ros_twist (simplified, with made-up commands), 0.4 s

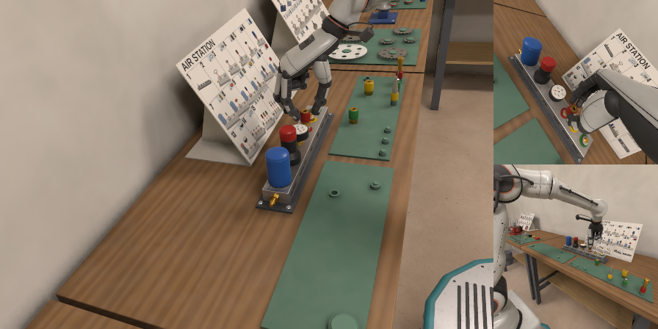R 664 -72 91, 0 -1 -100, 90 44 0, 28, tips 21 42 176, 33 91 178, 9 92 177, -14 57 94, -30 56 84. Base. Camera 396 801 598, 38 -72 -58, -92 -37 -13

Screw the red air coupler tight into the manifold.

twist: {linear: {x: 0.003, y: -0.001, z: 0.000}, angular: {x: -0.01, y: 0.01, z: 1.43}}
gripper: {position: 0.028}
thumb: {thumb_x: 0.000, thumb_y: 0.000, thumb_z: 0.000}
index: {index_x: 0.000, index_y: 0.000, index_z: 0.000}
middle: {middle_x: 0.000, middle_y: 0.000, middle_z: 0.000}
ring: {ring_x: 0.000, ring_y: 0.000, ring_z: 0.000}
little: {little_x: 0.000, little_y: 0.000, little_z: 0.000}
cmd_vel: {linear: {x: 0.000, y: 0.000}, angular: {z: 0.000}}
